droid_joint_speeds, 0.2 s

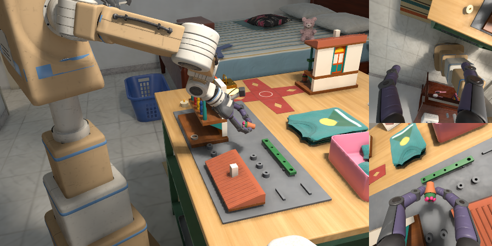R joints 72 55 -109 105 -33 -56 -101, 472 -396 903, 63 -25 -73, -64 -70 -31, 17, tips 0 -18 146, 0 16 146. L joints 123 44 -110 113 -84 22 -114, 357 308 1109, 0 0 -100, 0 -100 0, 126, tips 0 75 146, 0 -74 147. Torso joints 595. Base. Camera -229 -1121 1457, 47 75 -47, 82 -56 -7

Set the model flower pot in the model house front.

[-0.11, 0.09, 0.26, 0.12, -0.23, -0.04, 0.65, 0.98, 0.000, 0.000, 0.000, 0.000, 0.000, 0.000, 0.00, 0.00, 0.00, 0.00, 0.00, 0.00, 0.00, 0.00, 0.000, 0.000, 0.000, 0.000, 0.000, 0.000, 0.000, 0.000, 0.000, 0.00]
